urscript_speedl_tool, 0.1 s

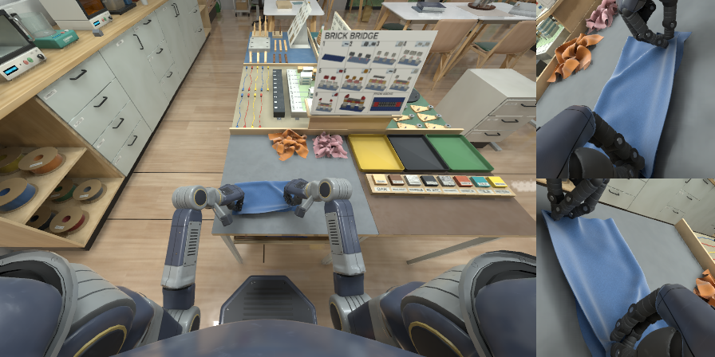R 93 620 331, 0 100 0, -67 0 74, 0, tips 18 42 123, 25 54 125, 7 51 124, -10 43 56, -22 42 51. L -118 620 307, 0 100 0, -66 0 -75, 0, tips 14 -43 124, 27 -48 125, 7 -50 125, -10 -43 56, -22 -42 51. Base. Head 0 54. Camera 645, 0 81 58, 100 0 0

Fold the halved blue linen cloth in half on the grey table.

speedl(in_tool([0.000, 0.000, 0.000, 0.00, 0.00, 0.00]), a=5) # right
rq_move(240) # right
set_thumb([-0.010, -0.210, 0.060]) # right
set_index([0.010, 0.160, 0.030]) # right
set_middle([0.010, 0.150, 0.040]) # right
set_ring([0.000, 0.000, 0.020]) # right
set_little([0.009, -0.017, 0.049]) # right
speedl(in_tool([0.000, 0.000, 0.000, 0.00, 0.00, 0.00]), a=5) # left
rq_move(255) # left
set_thumb([-0.008, 0.210, 0.060]) # left
set_index([0.020, -0.160, 0.030]) # left
set_middle([0.006, -0.151, 0.030]) # left
set_ring([0.000, 0.010, 0.040]) # left
set_little([0.000, 0.000, 0.020]) # left
set_base([0.000, 0.000, 0.00])
set_head([0.00, 0.00])
